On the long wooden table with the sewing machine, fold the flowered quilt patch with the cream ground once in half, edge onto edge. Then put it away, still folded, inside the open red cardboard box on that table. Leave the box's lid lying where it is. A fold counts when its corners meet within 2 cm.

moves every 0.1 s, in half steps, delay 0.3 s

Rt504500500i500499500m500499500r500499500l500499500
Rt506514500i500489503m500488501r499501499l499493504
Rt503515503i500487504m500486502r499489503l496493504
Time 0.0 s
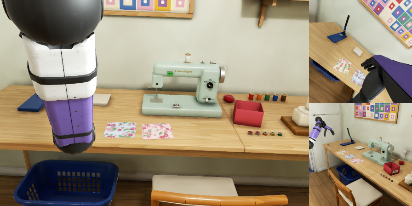C524 R428570459500600500502500600093t515490622i521603619m504605623r487605619l472601598e455580385

Rt500529504m499488502r497486503l496492504
Rt499527502i500491502m499486500r496486503l497488504
Rt500519501i500495501m500486500r498486502l498488504
Rt500508500i500498500m501486499r500486501l498488503
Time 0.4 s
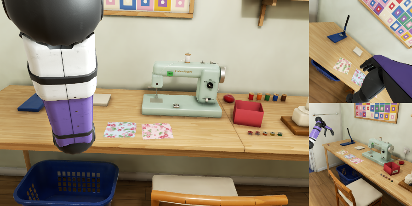C524 R428570459500600500502500600076t519502624i521593622m504594624r486600621l469595602e455580385

Rt500502500m501486498r501486500l499488502
Rm501487497r501486499l501488501
Rt500502500m501487497r502486499l503489501
Rt501504499m500487496r502487498l504489500
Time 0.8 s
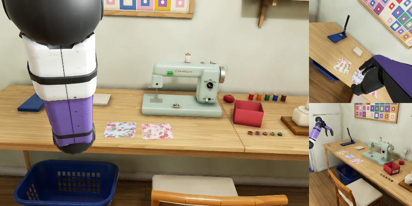C524 R428570459500600500502500600043t519524626i521587623m504578624r484582623l466581606e455580385

Rt501506498m500488495r502487497l505490499
Rt501507497m500488494r502487496l505490499
Rt501506498m500488494r502487496l504490498
R500498500m500489493r502488495l504490497
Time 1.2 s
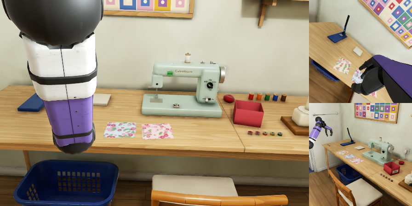C524 R428570459500600500502500600032t519528625i521588623m505561620r486565622l469567607e455580385

R500488500t500501499m501489492r501488494l504490497e500488500
R500472500m501490492r501488494l504490496e500472500
R500456500m502491492r502489493l504491496e498458501
R500448500m500491491r502489492l504491495e498452504
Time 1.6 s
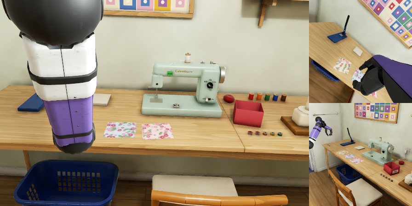C524 R428570459500600500502500600018t520534623i521588623m504547612r489549616l474554605e455580385

R500446500m500492490r503490492l505491494e497450505
R500452500m499492490r502491492l505492494e498454501
R500468500m500493490r501493493l504493494e502460493
R500486500m500496492r500496495l503495495e504476492
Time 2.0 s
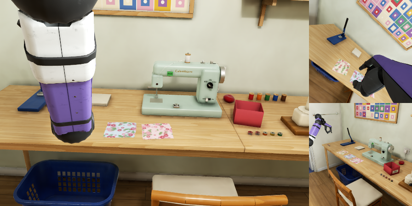C524 R428560459500600500502500600012t520534622i521588623m506535602r491535608l478542599e454573385

Rm500498494r499498496l503497496
Rm500499495r500499496l503498496
Rm500499495r500499496l503498496
Rm500500495r500499496
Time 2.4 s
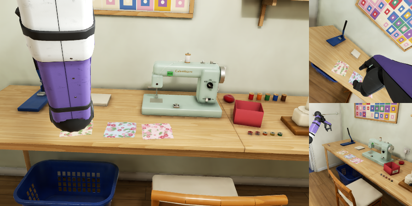C524 R428555459500600500502500600009t520534622i521588623m505528591r492527600l481534593e455565385

Rm500500496r500499496l503498496
Rm500500496r500499496 B504500500
Rm500501496r500499496l503499496 B515500500
Rm500501496r500499496l503499496 B530500500
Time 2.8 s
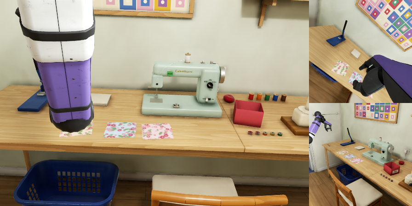C524 R428555459500600500502500600008t520534622i521588623m505527584r492525594l481532589e455565385

Rm500501496r500499496 B544500499
Rm500501496r500500496l503499496 B555500499
Rm500501496r500500496l503499496 B562500499
Rm500501496r500500496l503499496 B565500499
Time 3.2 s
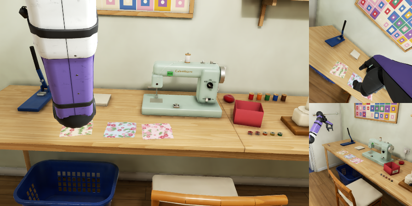C524 R428555464500600500502500600009t520534622i521588623m505527580r492524589l481530586e455565390

Rr500500496l503499496 B564500499
Rr499500496l503499496 B558500499
Rr499500496l502500496 B549500499
Rr499500496l502500496 B535500499
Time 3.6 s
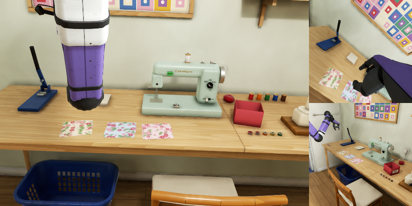C524 R428555488500600500502500600009t520534622i521588623m505529575r492523584l482529582e455565414

Rr500501496l502500496 B520500500
Rr500501496l503500496
Rr500501496l503500496
Rr499501496l502500496
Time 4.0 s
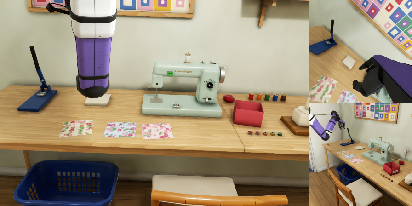C524 R429555510500600500502500600009t520534622i521588623m505529574r492523578l481528578e456565434

Rr499501496l502500496
Rr499501496l502500496
Rr499501496l502500496
Rl502501496
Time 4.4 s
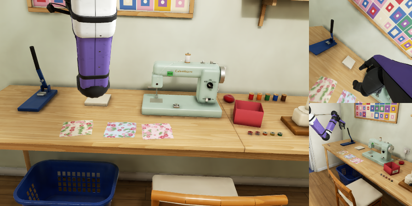C524 R429555510500600500502500600009t520534622i521588623m505529574r492524574l482528574e456565436

Rl502501496
Rl502501496
Rl502501496
R498502501l502501496
R487510500498496504500r500500502
R473524499495492507500
R453544497494486512500
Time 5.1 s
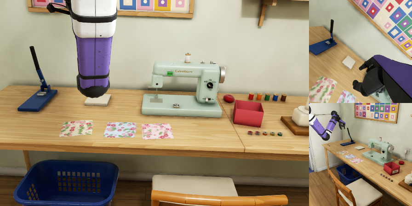C524 R429555511500600500502500600009t520534622i521588623m505529574r492526566l481528567e456565436

R439564498494482515500
R429584496494480518500
R429594496495482519500
R444594494498488517500
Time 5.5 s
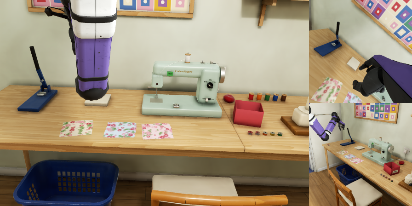C524 R422561510494600496495503600009t520534622i521588623m505529574r492526567l481529565e455567434

R462588495502494512500
R473580496501496507500
R483560495501498504500
R493538498
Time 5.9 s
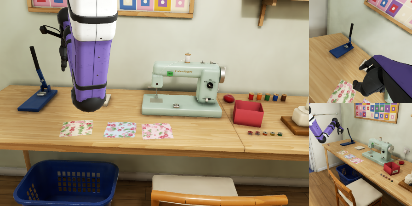C524 R410577509485598492484506599009t520534622i521588623m505529574r492526568l482529565e455571424

R500526500503500500500
R500526497e491504486
R502526496502500499500e489502486
R501526494
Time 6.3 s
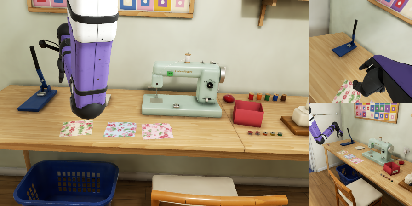C524 R406590508482598492482505598009t520534622i521588623m505529574r492526568l482529565e456574418

R506528498503502497500
R502526499
R500526497
R503532497500500497500
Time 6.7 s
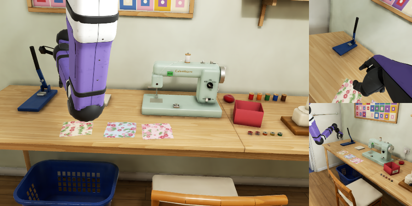C524 R406595508482598493482504598009t520534622i521588623m505529574r492526568l482529565e455575415

R515562490504504492500
R526592479506506485500
R541604471506508482500
R547588475506506479500
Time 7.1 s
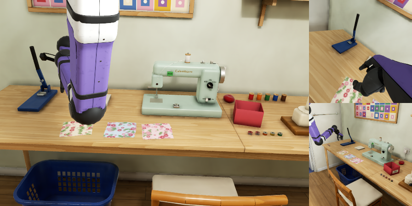C524 R407601507484599494483503599009t520534622i521588623m505529574r492526568l482529565e456576413

R539564481505504483500
R527542486503504487500
R516522492502502493500
hold
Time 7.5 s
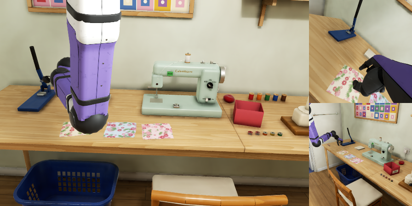C524 R414618503494600498487501599009t520534622i521588623m505529574r492526568l482529565e459578405

hold
hold
hold
R499516508499498498500
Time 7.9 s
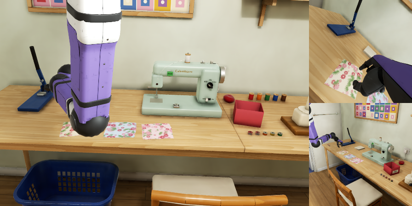C524 R418624501500600500489500599009t520534622i521588623m505529574r492526568l482529565e460579402

R497534518497496500500
R496556529497494500500
R496568537497492500500
R495576535497490500500
R495572532497492500500
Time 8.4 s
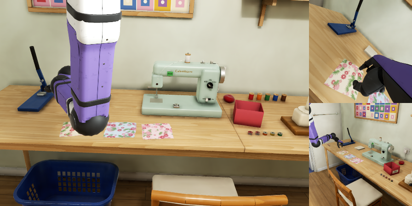C524 R418627503501600499487501599009t520534622i521588623m505529574r492526568l482529565e460579404

R497560518498494501500
R499544508
R502532499
R500522500
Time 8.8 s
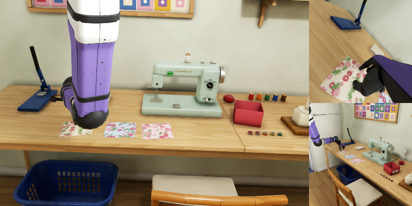C524 R417641509501600497482503598009t520534622i521588623m505529574r492526568l482529565e458577410

R500512500
hold
hold
R501510486499506498500
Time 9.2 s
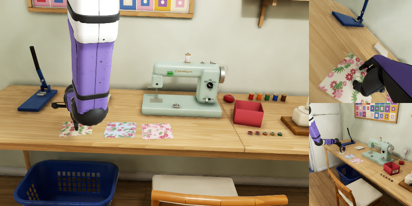C524 R417647511501600497480503598009t520534622i521588623m505529574r492526568l482529565e458576412

R498510473499512498500
R496508457500518500500
R497508446500522500500
R497508443499524498500
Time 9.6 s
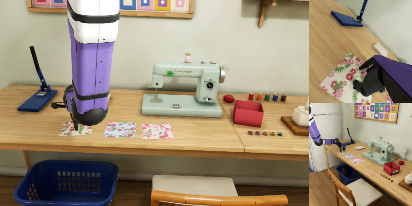C524 R417648510500600497483503598008t519536621i521588623m505529574r492526568l482529565e458576412

R497506446497522500500
R498506453497518500500
R500506462499514498500
R498506476
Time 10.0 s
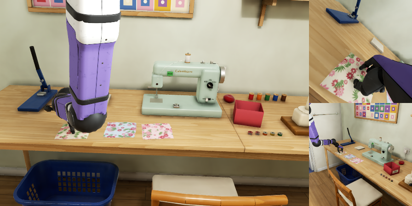C524 R415648501500600498498502600007t520537621i521589623m505529574r492526568l482529565e458578406

hold
hold
hold
R502492496
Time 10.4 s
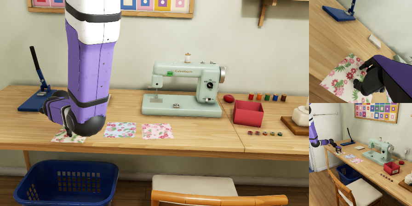C524 R415648495499600498505502600007t520537621i521589623m505529574r492526568l482529565e458579402

R501478494
R498470488507500499500
R498474481519500498500
R498488466532500498500
R497498458539502497500
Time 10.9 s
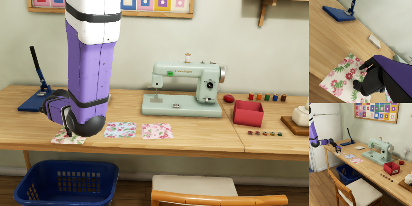C524 R415646495500600497505503600009t520535622i521588623m505529574r492526568l482529565e458579402

R496502451544502497500
R495504453546502496500
R496506457546500496500
R495510463544500497500
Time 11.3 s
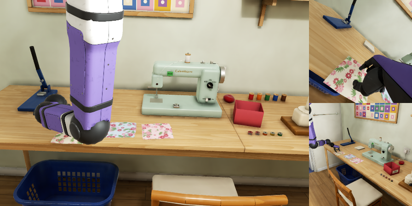C524 R415642491501599512505488599009t520534622i521588623m505529574r492526568l482529565e463580394

R496524467540500498500
R496538470537500498500
R496544480532500498500
R498538488524500498500
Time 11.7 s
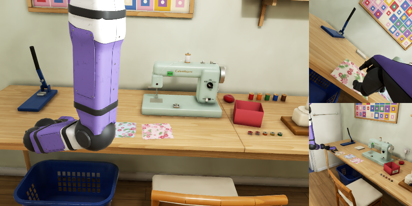C524 R414643482503589546505454589009t520534622i521588623m505529574r492526568l482529565e466581389

R497528497517500499500
R499518498510500500500
R502508499
hold
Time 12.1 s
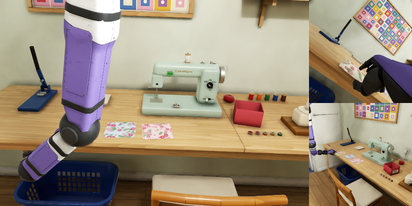C524 R414650479504576564505435576009t520534622i521588623m505529574r492526568l482529565e454579392

hold
hold
hold
R500500500e506506498
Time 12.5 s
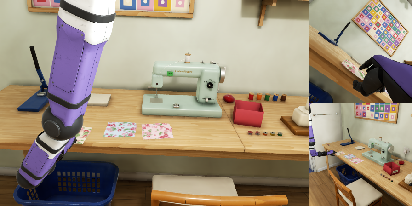C524 R414652478504573568505432573009t520534622i521588623m505529574r492526568l482529565e445577394

Re521518494
Re535530489
Re541536487
R500500500502500499500e538536490
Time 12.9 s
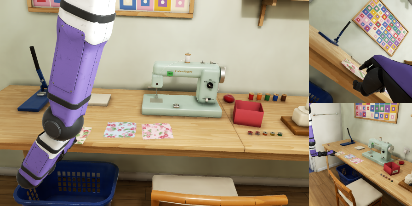C524 R414652478504573568505432573009t520534622i521588623m505529574r492526568l482529565e446577394

Re531532490
Re525528493
R500500500500500500500
R500500500
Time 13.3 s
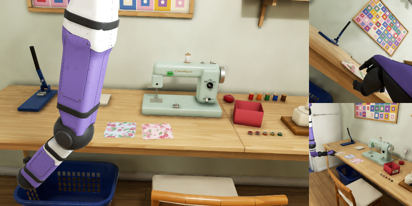C524 R414652478504574568505432573009t520534622i521588623m505529574r492526568l482529565e453583392

hold
hold
hold
hold
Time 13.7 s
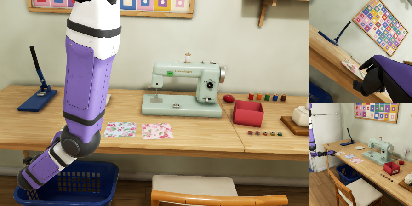C524 R414652478504573568505432573009t520534622i521588623m505529574r492526568l482529565e456587391

R501504507e494504502
R500506513503500500500e485502507
R500506518e484500508
R501502520503500500500e486498509
R502500519e494500508
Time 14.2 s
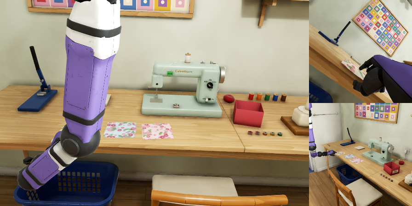C524 R414652479504573568504432573009t520534622i521588623m505529574r492526568l482529565e456587391

R501498517
R500498510
hold
hold
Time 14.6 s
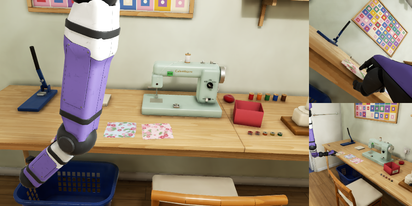C524 R414653483504572569505431572009t520534622i521588623m505529574r492526568l482529565e453587393

hold
hold
R500492500
R500484500
R503480500
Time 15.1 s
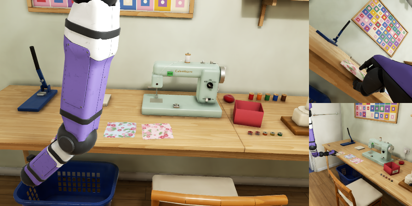C524 R414653484504572569505431572009t520534622i521588623m505529574r492526568l482529565e454587393

R501480502
R500482503
R500486503
hold
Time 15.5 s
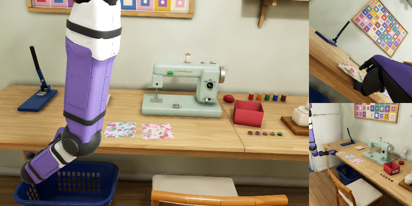C524 R414650484504572569505431572009t520534622i521588623m505529574r492526568l482529565e456587392

hold
Rt501501500
Rt501503499
Rt501505498
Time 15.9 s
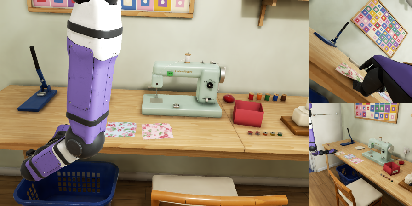C524 R414647484504572569505431572009t520534622i521588623m505529574r492526568l482529565e459588391

Rt503497500i500494501
Rt504495501i501491501
Rt505500501i502487501
Rt501510499i501487500
Rt497511498i500487499
Rt494514497i499488499
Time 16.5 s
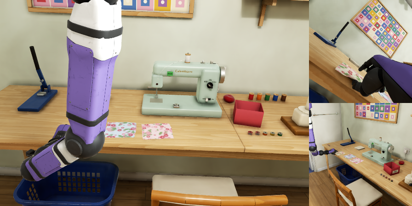C524 R414647484504572569505431572008t523532622i522581624m505529574r492526568l482529565e459588391

R500498503t493519493i499488498
Rt493522491i499488498
Rt494521491i499488497
Rt498518491i499489496
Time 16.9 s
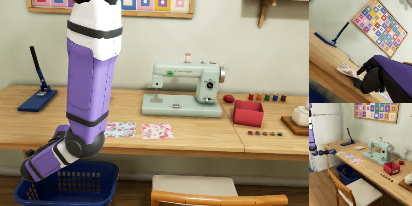C524 R414647484504572569505431572000t522539622i522567623m505529574r492526568l482529565e459588391

Rt503501499i499491497
Rt504496501i499490497
Rt505495502i499490497
Rt504496502i499490497
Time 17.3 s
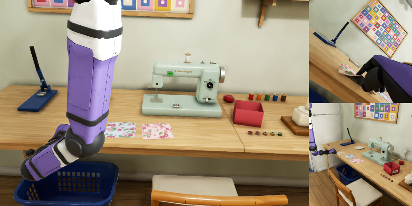C524 R414647484504572569505431572000t515550619i522560622m505530573r492526568l482529565e459588391

hold
hold
R501500502486502501500t504502499
R501496502470502501500t506503498
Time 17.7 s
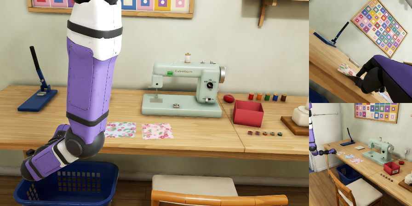C524 R414647484504572569505431572000t518542621i521555621m505529574r492526568l482529565e459588391

R503494503461500503500t508504498
R501494504458498503500t508505498
R499492506457498504500t503503499
R499490506457500504500t498503499
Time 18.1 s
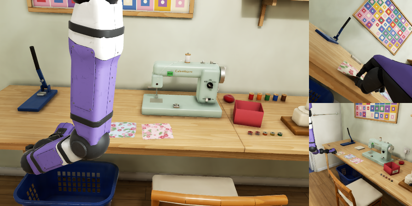C524 R414647484505580559506440580000t520541621i521555621m505529574r492526568l482529565e462588390

R501490507458500503500t497502500
R500490510458500503500t497502500
R500488513457500504500
R500486513457500504500t498503499
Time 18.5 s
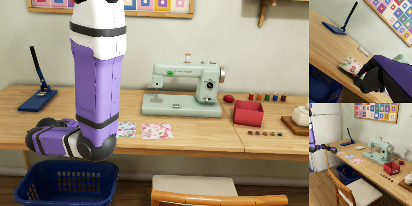C524 R414646484502594533507467594000t524541621i521554621m505529574r492526568l482529565e467589389

R500484516458500503500
R501486517457500501500
R502484522456500503500
R503482526456500503500
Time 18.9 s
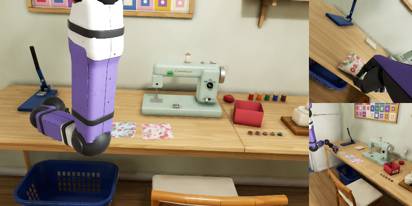C524 R414644485500600505507495600000t522540622i521553620m505529574r492526568l482529565e463588394

R504482530461500503500
R502484534466500502500
R503486536470500501500
R501488536476500502500
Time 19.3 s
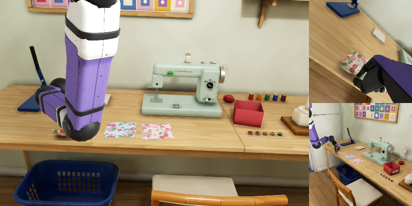C524 R414641489498597475507525597000t522540622i521553620m505529574r492526568l482529565e453585406

R502494522484500500500
hold
R499500498
hold
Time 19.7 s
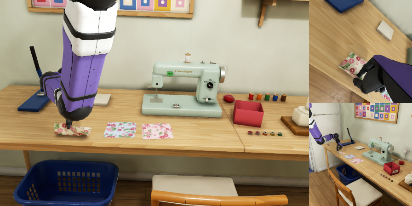C524 R415638495497590457506543590000t522540622i521553620m505529574r492526568l482529565e445578422

hold
hold
hold
hold
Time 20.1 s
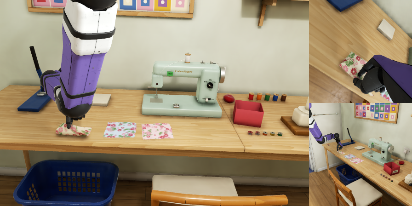C524 R415638495497590456506544590000t522540622i521553620m505529574r492526568l482529565e444576424

hold
hold
hold
hold
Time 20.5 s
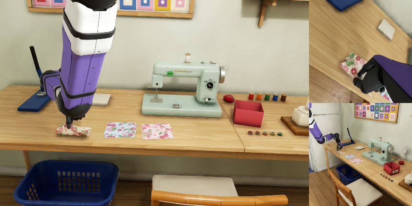C524 R415638495497590456506544590000t522540622i521553620m505529574r492526568l482529565e444576424

hold
hold
hold
R503500513498500501500
